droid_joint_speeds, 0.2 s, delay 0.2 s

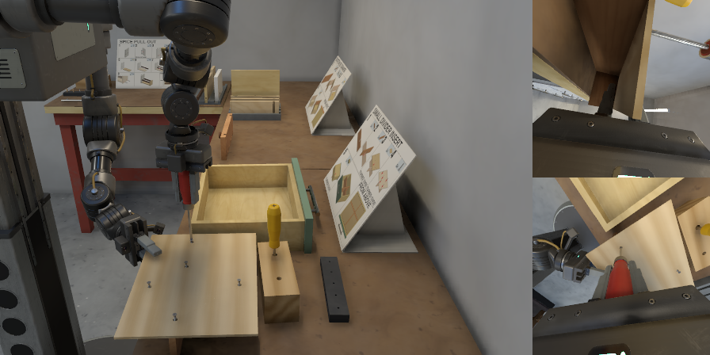R joints 92 9 -125 120 -59 -14 -57, 370 -116 1011, 0 -2 -100, 96 -27 1, 27. L joints 0 -2 -79 62 35 22 -76, 302 -172 888, 68 -73 0, 0 0 100, 22. Torso joints 939. Base. Camera 560 -994 1469, -2 91 -42, 100 2 0

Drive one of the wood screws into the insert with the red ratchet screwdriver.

[-0.01, 0.04, 0.07, 0.04, -0.06, -0.03, -2.23, 1.00, 0.00, 0.02, -0.02, 0.08, 0.00, -0.05, -0.02, 0.80, -0.013, 0.000, 0.000, 0.00]
